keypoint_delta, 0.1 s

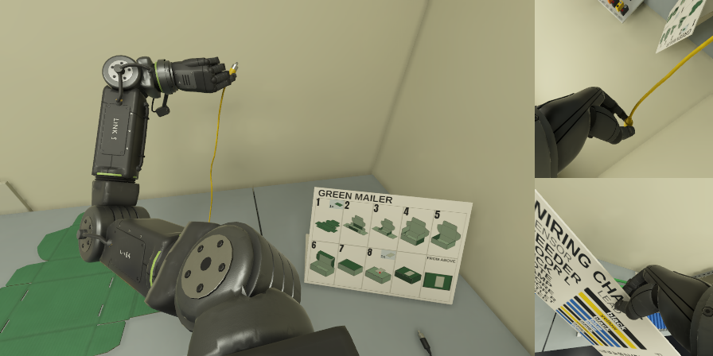R 390 148 -743, -18 98 6, 93 19 -32, 0, tips 13 34 104, 18 43 105, 2 43 104, -10 42 102, -23 42 91. L -86 141 558, 64 -1 77, -77 1 64, 2, tips 13 -29 104, 13 -50 105, 5 -38 53, -9 -35 47, -18 -35 43. Base. Head 77 37. Camera 1556, 0 61 79, 100 0 0

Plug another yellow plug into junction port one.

R499503492500500501500501501t503531482i497479488m501495497r501496498l500500500 L499497492504498497497498503t501487495i502512496m500500500r500500500l500501501 B486460475 E500500
